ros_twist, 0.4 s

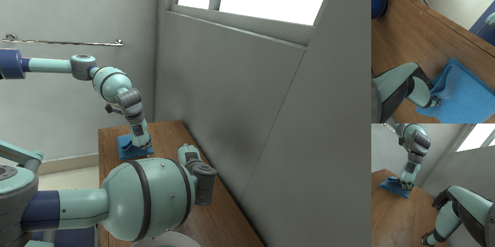R 668 -237 107, 12 41 -90, 23 87 43, 70, tips 15 4 124, 21 89 125, 4 89 125, -12 90 122. L 587 -10 45, 31 54 -78, 0 82 57, 1, tips 16 -32 126, 20 -47 125, 5 -48 126, -13 -47 122. Camera 473 -627 548, 37 76 -53, 92 -37 11

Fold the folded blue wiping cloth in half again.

right_twist: {linear: {x: 0.000, y: 0.000, z: 0.000}, angular: {x: 0.00, y: 0.00, z: 0.00}}
right_gripper: {position: 0.071}
right_thumb: {thumb_x: 0.000, thumb_y: 0.000, thumb_z: 0.000}
right_index: {index_x: 0.000, index_y: 0.000, index_z: 0.000}
right_middle: {middle_x: 0.000, middle_y: 0.000, middle_z: 0.000}
right_ring: {ring_x: 0.000, ring_y: 0.000, ring_z: 0.000}
left_twist: {linear: {x: 0.000, y: 0.000, z: 0.000}, angular: {x: 0.00, y: 0.00, z: 0.00}}
left_gripper: {position: 0.000}
left_thumb: {thumb_x: 0.000, thumb_y: 0.000, thumb_z: 0.000}
left_index: {index_x: 0.000, index_y: 0.000, index_z: 0.000}
left_middle: {middle_x: 0.000, middle_y: 0.000, middle_z: 0.000}
left_ring: {ring_x: 0.000, ring_y: 0.000, ring_z: 0.000}
